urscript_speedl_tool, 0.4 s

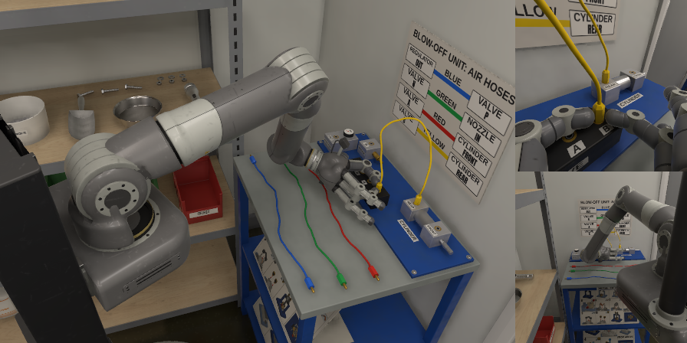R 335 806 896, 91 24 -34, -35 0 -94, 13, tips 0 -21 157, 30 95 177, 0 16 160, -30 97 176. Base. Camera 870, 1 64 77, 100 -1 0

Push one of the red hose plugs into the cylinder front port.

speedl(in_tool([0.038, -0.032, -0.097, 0.14, -0.06, -0.16]), a=5)
rq_move(211)
set_thumb([0.000, -0.007, 0.000])
set_index([0.000, 0.064, -0.040])
set_middle([0.000, 0.016, 0.000])
set_ring([0.000, 0.064, -0.043])
set_base([0.000, 0.000, 0.000])
